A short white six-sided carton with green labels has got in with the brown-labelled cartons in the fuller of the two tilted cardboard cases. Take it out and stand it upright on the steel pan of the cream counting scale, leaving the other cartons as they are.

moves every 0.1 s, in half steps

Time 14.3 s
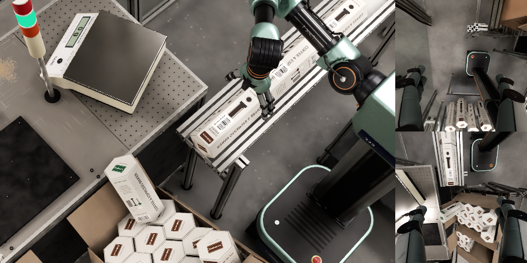C567 R566858427500600500571500430126t500425646i512574647m488574647e580831498 L693882299500600500429500570126t500575645i512426647m488426647e771811308

R502498501 L502498501
R500500500
R492502494494502501500
R478506479488506501500
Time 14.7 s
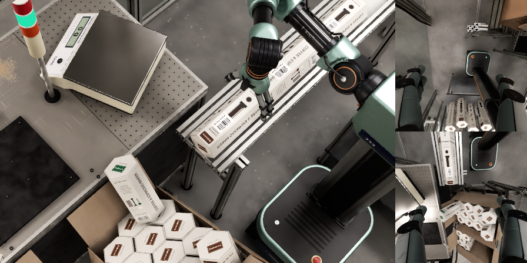C567 R564858425500600497570498429126t500425646i512574647m488574647e579833498 L693882299500600500429500570126t500575645i512426647m488426647e771811308

R458514463481510498500
R442518455475514500500
R424526442469518499500
R409536438465522500500e473558474
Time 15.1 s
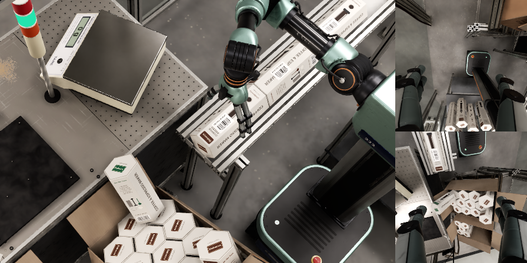C567 R552863416500598480563485424126t500425646i512574647m488574647e575840495 L693882299500600500429500570126t500575645i512426647m488426647e771811308

R397548439465528500500
R385562442465532500500
R378580447467536502500
R377600458469540501500
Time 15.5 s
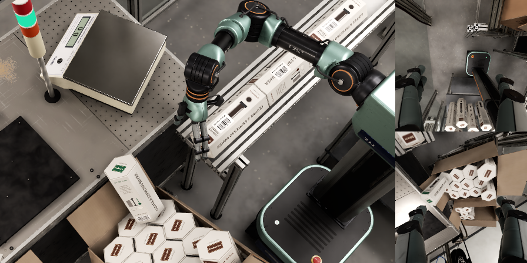C567 R524880401492589455541461417126t500425646i512574647m488574647e570859488 L693882299500600500429500570126t500575645i512426647m488426647e771811308

R381618476476542502500
R391636494482542502500
R409648506488540503500
R428658518492536502500
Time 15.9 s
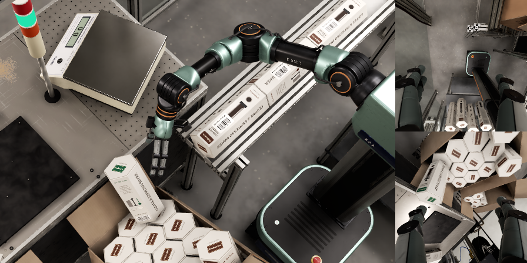C567 R500911400478583449515451414126t500425646i512574647m488574647e572877481 L693882299500600500429500570126t500575645i512426647m488426647e771811308

R449658527497532503500
R469646532503528503500
R484632535505524503500
R495612532504520501500
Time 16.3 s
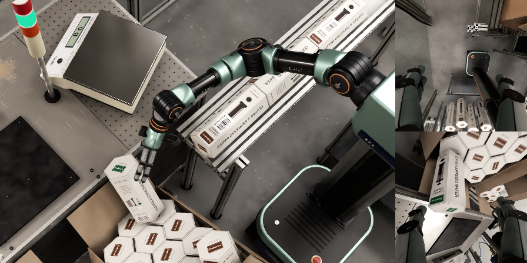C567 R494943406468583455499452413126t500425646i512574647m488574647e578892477 L693882299500600500429500570126t500575645i512426647m488426647e771811308

R502582526504514501500
R504554517504508501500
R504526509
R503506503
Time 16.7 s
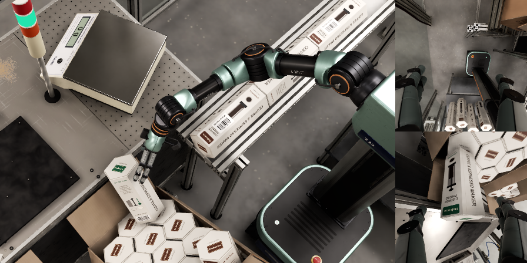C567 R494953409466584458494454412126t500425646i512574647m488574647e582897476 L693882299500600500429500570126t500575645i512426647m488426647e771811308

hold
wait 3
R502496501
R504494501
hold
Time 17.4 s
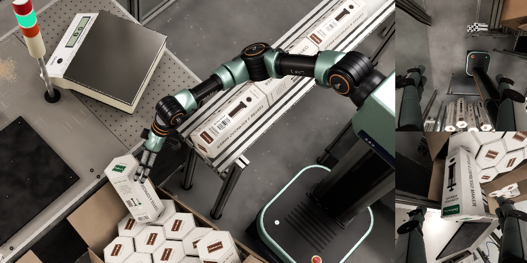C567 R494953409466584458494454412126t500425646i512574647m488574647e582897476 L693882299500600500429500570126t500575645i512426647m488426647e771811308

hold
hold
R496516493
R489536482500502500500
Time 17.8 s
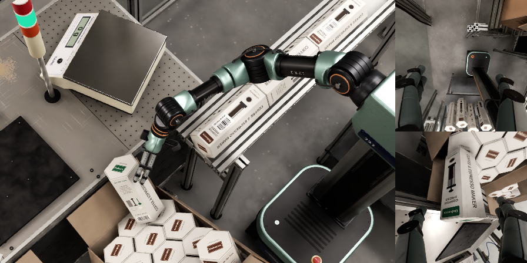C567 R494955408466584458494453412126t500425646i512574647m488574647e582898474 L693882300500600500429500570126t500575645i512426647m488426647e771811308

R484550475
R481554472
R484548475
R485540479
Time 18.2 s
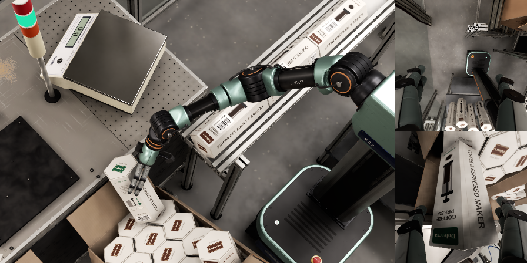C567 R489967402466584458493454412126t500425646i512574647m488574647e581904461 L693882299500600500429500570126t500575645i512426647m488426647e771811308

R489526488
R496516491
R499508496
hold
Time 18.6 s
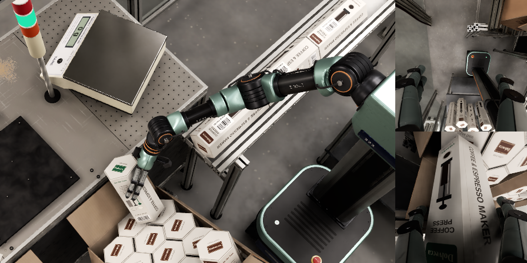C567 R488970400465584458493454412126t500425646i512574647m488574647e580905455 L693882299500600500429500570126t500575645i512426647m488426647e771811308

hold
Rt500504500i500496500
Rt500505500i500495500
hold
Rt500504500i500496500
Rt500504500i500496500
Ri500496500
Rt500503500i500496500
Ri500496500
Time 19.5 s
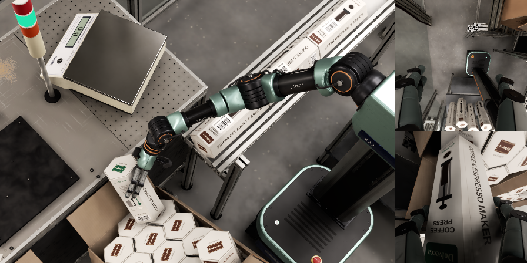C567 R488970400465584459493454412117t500435646i512563647m488574647e580905455 L693882299500600500429500570126t500575645i512426647m488426647e771811308

Rt500502500i500496500
Ri500496500
Rt500502500i500501500
Ri500502500
Rt500502500
Rt500500501i500497500m500497501
Rt500508502i500490501m500491503
Rt500518502i500482502m500483505
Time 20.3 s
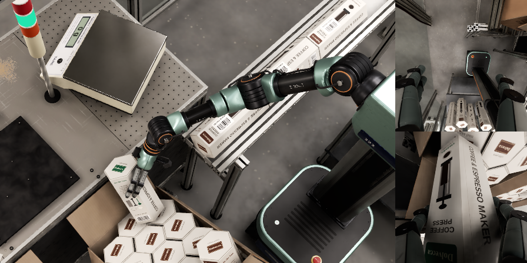C567 R488970400465584458493454412109t500440647i512561647m488570648e580905455 L693882299500600500429500570126t500575645i512426647m488426647e771811308

Rt500524501i500479502m500480505
Ri500480502
R503496503t500523500i500479501m500487502
R502488501i500479501m500489502
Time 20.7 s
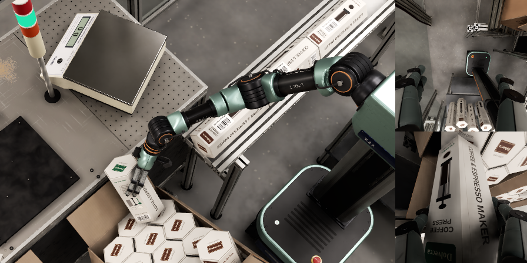C567 R488970401465584459493454412102t500442647i512559647m488562650e580905455 L693882299500600500429500570126t500575645i512426647m488426647e771811308

R504478499m500491502
R507460494t500524500m500494502
R509448494
R511436493
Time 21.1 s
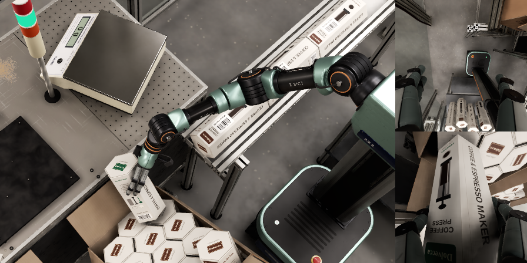C567 R489962399465584459493454411102t500442647i512559647m488563649e581904458 L692882299500600500429500570126t500575645i512426647m488426647e771811308

R511432493
R510440491
R509452494
R505472497
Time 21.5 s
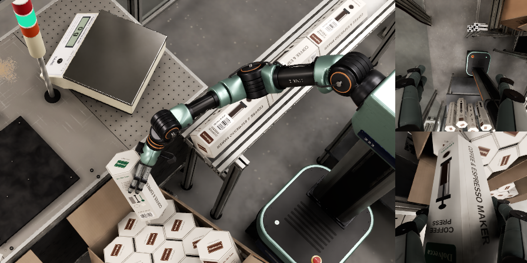C567 R491951398465584459493454411102t500442647i512559647m488563649e580902462 L693882299500600500429500570126t500575645i512426647m488426647e771811308

R502486500
R502494501
hold
R502492501
R502474501502502501500
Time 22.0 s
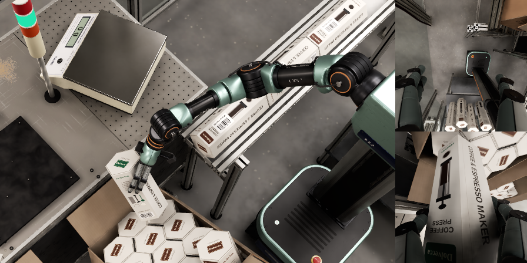C567 R491950398465584459493454411102t500442647i512559647m488563649e580901463 L692882299500600500429500570126t500575645i512426647m488426647e771811308

R504450501504506501500
R504426499505508503500
R504408499507512504500
R503394503512514505500
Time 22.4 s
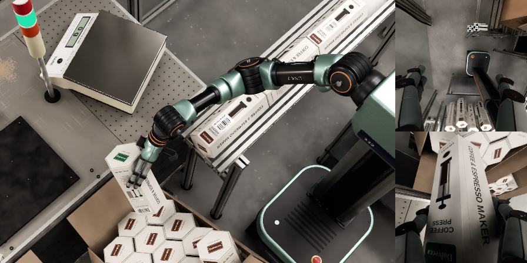C567 R491934398460585467488459410102t500442647i512559647m488563649e577898464 L692882299500600500429500570126t500575645i512426647m488426647e771811308

R503390505514516505500
R500386508514518505500
R497388515514520505500
R496392526516520506500
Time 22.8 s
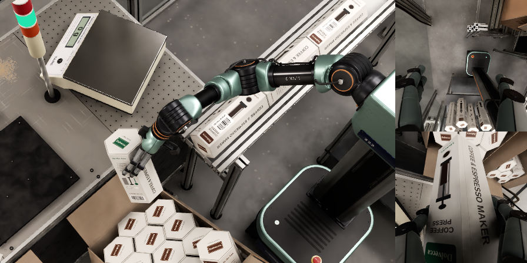C567 R490913400454587480478467408102t500442647i512559647m488563649e572893460 L693882299500600500429500570126t500575645i512426647m488426647e771811308

R493394539516520506500
R487408557516520506500
R483420572516522506500
R479436583516522506500
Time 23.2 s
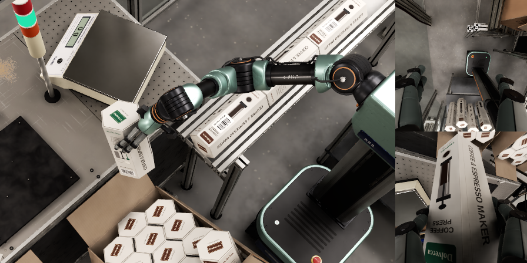C567 R486892414448585501462479410102t500442647i512559647m488563649e567886458 L693882299500600500429500570126t500575645i512426647m488426647e771811308

R475448593518522506500
R474466597518520506500
R473474601516520508500i500479501m500493501
R474482603516522506500
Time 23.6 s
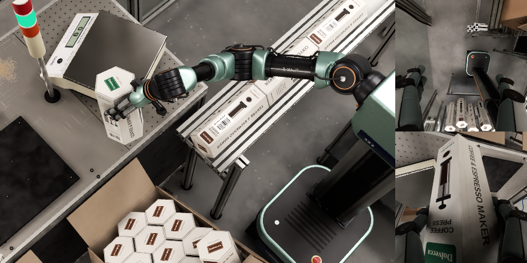C567 R480886433446582518451487414102t500442647i512559647m488563649e565879465 L692882299500600500429500570126t500575645i512426647m488426647e771811308

R474486603516522506500
R474492603516520506500
R475498601516518506500
R474502603516518506500
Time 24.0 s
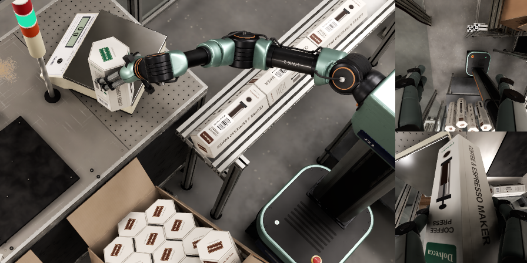C567 R472885459447576538437495422101t500442647i512559647m488562649e566874473 L692882300500600500429500570126t500575645i512426647m488426647e771811308

R474508603514516507500
R474512603512514505500
R477516598509512504500
R479520590
